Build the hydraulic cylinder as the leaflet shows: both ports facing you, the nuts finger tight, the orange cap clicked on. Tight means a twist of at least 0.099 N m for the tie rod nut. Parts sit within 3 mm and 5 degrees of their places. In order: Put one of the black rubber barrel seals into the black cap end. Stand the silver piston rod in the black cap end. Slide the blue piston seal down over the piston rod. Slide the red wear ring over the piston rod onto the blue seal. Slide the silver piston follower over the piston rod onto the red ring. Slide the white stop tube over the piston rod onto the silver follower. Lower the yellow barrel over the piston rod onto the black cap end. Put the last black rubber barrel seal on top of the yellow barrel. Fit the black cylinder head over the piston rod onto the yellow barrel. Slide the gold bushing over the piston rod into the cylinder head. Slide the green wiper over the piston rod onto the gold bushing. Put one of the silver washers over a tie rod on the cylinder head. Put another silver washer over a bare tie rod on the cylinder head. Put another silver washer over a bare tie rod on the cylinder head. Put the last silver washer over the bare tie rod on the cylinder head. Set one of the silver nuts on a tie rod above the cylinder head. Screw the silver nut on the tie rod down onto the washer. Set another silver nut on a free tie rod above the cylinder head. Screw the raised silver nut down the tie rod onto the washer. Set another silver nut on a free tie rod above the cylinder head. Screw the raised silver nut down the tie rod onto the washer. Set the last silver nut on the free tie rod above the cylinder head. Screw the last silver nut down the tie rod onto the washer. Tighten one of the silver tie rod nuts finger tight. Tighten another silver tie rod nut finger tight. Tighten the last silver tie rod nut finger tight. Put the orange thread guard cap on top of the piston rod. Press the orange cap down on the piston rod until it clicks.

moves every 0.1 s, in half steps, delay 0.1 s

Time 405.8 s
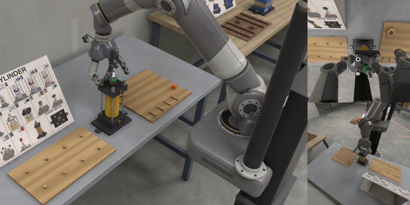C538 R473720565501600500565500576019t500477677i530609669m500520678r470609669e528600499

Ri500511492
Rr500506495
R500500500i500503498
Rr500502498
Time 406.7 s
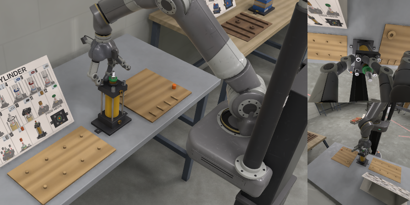C538 R472720565501600500553500585019t500477677i530624658m500520678r470622659e529599501

R499498502500396500500
R498498499500396500500i500502498
R498500499498396499500t500506500i500502498m500495500r500503497
R500500500498396499500m500494500
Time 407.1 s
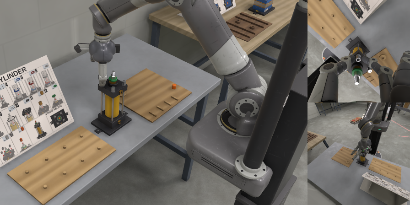C538 R472720565501600501475500597019t500477677i530623658m500520678r470622659e533597508

R500500500500410500500t500507500i500502498m500494500
R500500500500486500500t500501499i500502498m500494500r500503497
R500500503500568500500t500505497m500494497
R500500503500602500500t500511495i500499501m500486493r500499500e478508470
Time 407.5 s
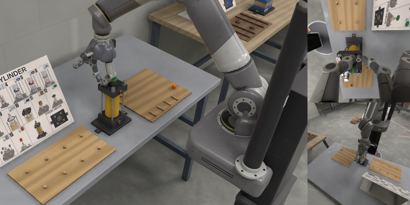C538 R472720564501600501431500572011t500481677i530622659m500516679r470621660e536596512

R500500500500606500500t500516493i500495504m500480490r500496503
R501500498500604500500t500517493i500492507r500494505
R500498500500604500500t500512495i500494505m500485493
R500498500500606500500t500503499i500502499m500495498r500503498
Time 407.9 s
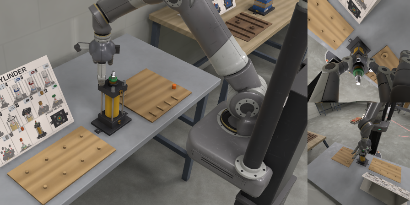C538 R472720565501600500504500600007t500483676i530617663m500513678r470614666e531598505

R500498500502590501500t500498500i500506495m500501500r500505496
R500498500502512501500t500497500i500505496m500502500
R502500501500432500500t500496500m500503500
R500500503500400500500t500496500m500503500
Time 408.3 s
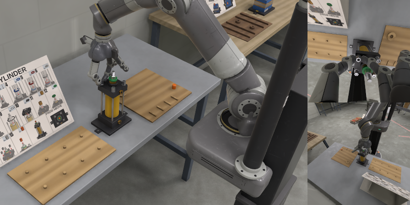C538 R472720565501600500552500585011t500481676i530619662m500516678r470615665e529599501

R497498500500394500500m500502500
R498500499500394500500
R500500500500394500500t500505500i500504496m500496500r500509492
R500500500500396500500m500495500
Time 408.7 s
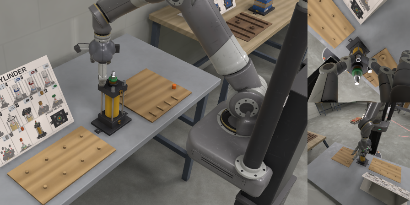C538 R472720565501600500475500597017t500477676i530621660m500518678r470616665e533597508

R498500499500412500500t500505500m500495500
R500500500500488500500t500501500m500495500e497502497
R502500501498568499500t500505498i500503497m500492497r500504497
R500500500498600499500t500511495i500499501m500485493r500499500
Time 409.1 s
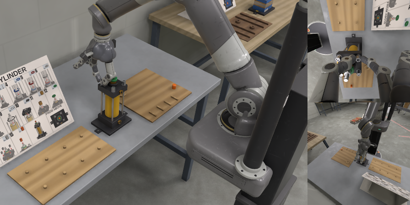C538 R472720565500600501431500573010t500480677i530621660m500514679r470620661e536596511

R502500501500606500500t500515493i500495504m500479489r500495504
R503500500500604500500i500493505r500492506
R501498498500604500500t500511496i500495504m500484493r500495504
R501498498500604500500t500503499i500502499m500495498r500501499
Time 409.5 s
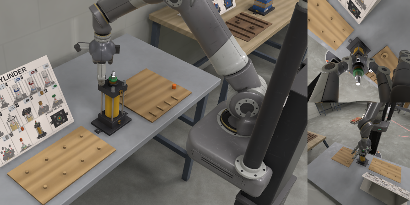C538 R472720565501600499504501600007t500482675i530615665m500513678r470617664e531598506

R501498498500590500500t500499500i500505496m500501500r500505496
R501498498500514500500t500497500m500502500
R500500500500434500500t500496500m500502500
R500500503500398500500t500496500m500502499
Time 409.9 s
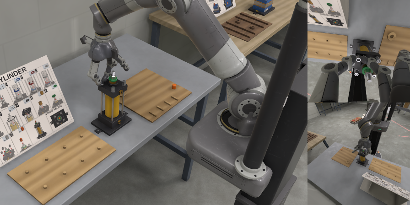C538 R472720565501600499553500585011t500481676i530616665m500516678r470619662e529599501

R499498502500394500500t500499500
R498500499500396500500i500504497m500503500
R500500500500396500500t500504500i500509492m500497500r500505496
R500498500500396500500t500504500e515494520
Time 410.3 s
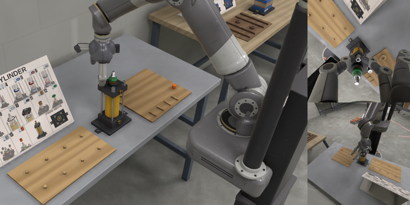C538 R472720565501600500475500597016t500478676i530616664m500518678r470619661e533597508

R500500500500410500500t500504500m500496500
R500500500500486500500t500499500m500496500r500501499
R502500501500568500500t500503499i500504496m500495498
R500502500500600500500t500509497i500501499m500488495r500497503
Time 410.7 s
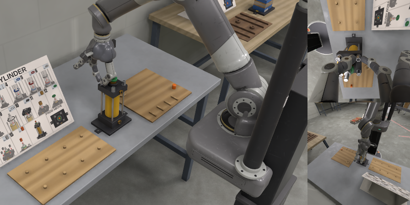C538 R472720565501600501431500572011t500480676i530620661m500515678r470625657e536596511

R501502498500606500500t500514494i500497503m500482491r500493506
R501500498500606500500t500514494i500494505m500481491r500490508
R500500500500604500500t500510496i500496503m500486494r500494505
R500498500500604500500t500503499i500501500m500495498r500502498
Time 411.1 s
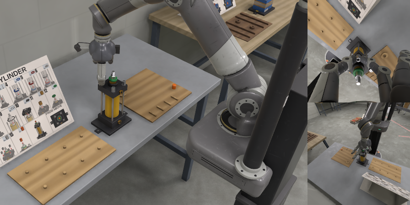C538 R472720565501600500505500600007t500482675i530617664m500513677r470618663e532598506

R500498500500596500500t500499500i500504497m500501500r500507494
R500500500500558500500t500497500m500502500
R500500500500518500500t500496500m500503500
hold
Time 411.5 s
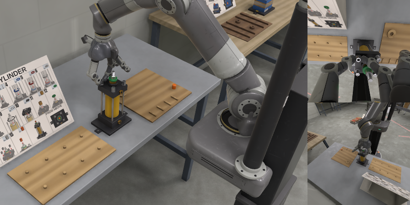C538 R472720565501600499565500576011t500481675i530618663m500515678r470618663e528600500

Rt500499500
R500500500500492500500i500503498m500502500r500505496
R502500501500454500500i500504496m500503500
R502500501500414500500t500499500i500504496r500505496
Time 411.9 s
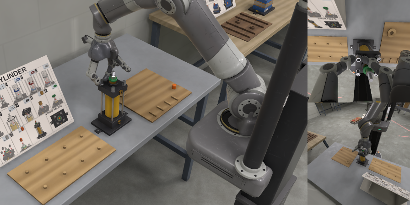C538 R472720565501600499564500577016t500478675i530619662m500517677r470619662e528600501

R499500502500398500500i500505496e517490524
R497498500500396500500i500503497m500501501r500503498
R498500499500396500500i500505496
R500500500500396500500t500503500i500505496m500497500
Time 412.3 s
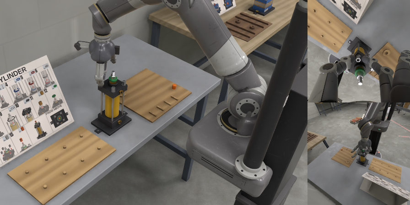C538 R472720565501600500496500600019t500477675i530620661m500520678r470624658e532598506

R500498500500396500500t500504500m500495500
R498498499499410502500m500495500
R500500500500486500500t500504500m500495500
R503500503500568500500t500499500m500495500
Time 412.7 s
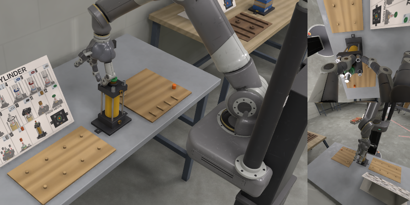C538 R472720564501600501427500568013t500480676i530624658m500516678r470624658e536596512

R502500501500602500500t500501500m500499500
R502502501500606500500t500506498i500498502m500492496r500499500
R501502498500606500500t500512496i500494505m500485493r500496504e478510467
R501500498500604500500t500510496r500496503
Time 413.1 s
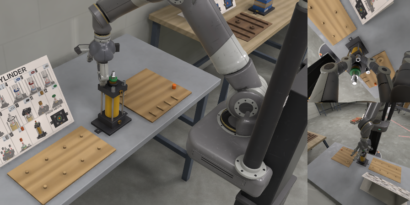C538 R472720565501600500483500599010t500480676i530624657m500514678r470623659e533597508

R501500498500604500500t500502499i500500499m500496499r500502498
R501500498500590500500t500497501i500505496m500502501r500505496
R500498500500512500500t500496501m500503501r500503498
R499500502500432500500t500495500m500504500r500502499
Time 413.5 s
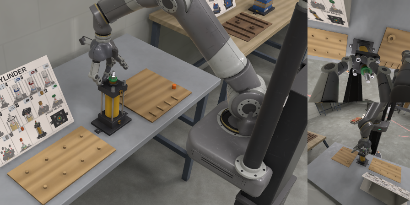C538 R472720565501600499557500582010t500481676i530622659m500514678r470621660e528600501

R500500503500400500500m500503500
R500498500500394500500t500499500m500504500r500501499
R498498499500394500500
R499500502500396500500t500504500m500494500r500502498
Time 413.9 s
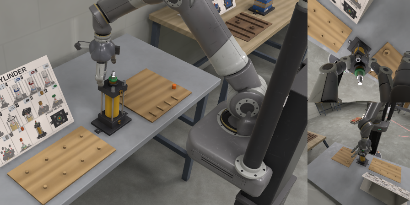C538 R472720565501600500495500600019t500476676i530624658m500519679r470623659e532598507

R500500500500396500500t500505500m500494500
R501500498500412500500t500505500m500494500e512496517
R500500500500488500500t500505500m500493499
R500500500500566500500t500503499m500494498
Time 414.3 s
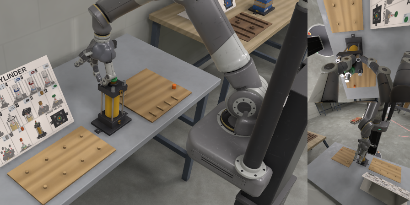C538 R472720565501600501427500568011t500480676i530624658m500515679r470625657e536596512

R500500500500600500500t500508497i500498502m500486494r500495505
R502500501499606502500t500513494i500494505m500479490r500493506
R503500500499606502500t500514494i500490508m500478489r500493506
R501498498500604500500t500510496i500494505m500484493
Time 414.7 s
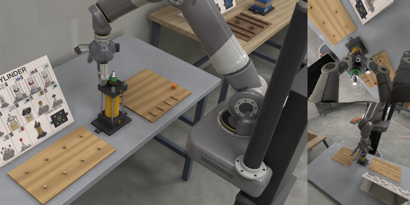C538 R472720565501600500483500599007t500482676i530622660m500513678r470621660e533597508

R501498498500604500500t500503499i500502498m500495498r500502498
R501500498500590500500t500499500i500507494m500501500r500505496
R500500500500514500500t500497500i500506495m500502500
R499500502500432500500t500496500m500503500e509496515
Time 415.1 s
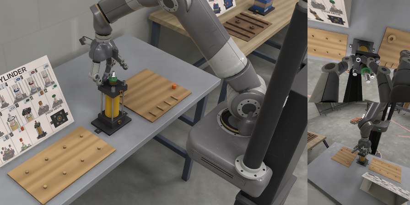C538 R473720565500600499557500582009t500481676i530619662m500514679r470620661e529599501

R499498502500400500500t500495500m500504500
R498498499500394500500t500496500i500501499m500506500r500501499
R500500500500394500500t500499500m500504500
R499500502500396500500t500505500i500502498m500494500r500502498
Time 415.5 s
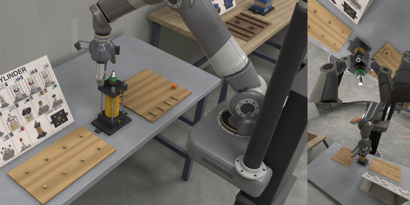C538 R472720565501600500496500600019t500476676i530623659m500519679r470623659e532598506

R500498500500396500500m500494500r500502498
R498500499500410500500t500505500m500493499
R500500500500486500500t500501500m500493499
R502500501500568500500t500504498i500499501m500493497r500502498
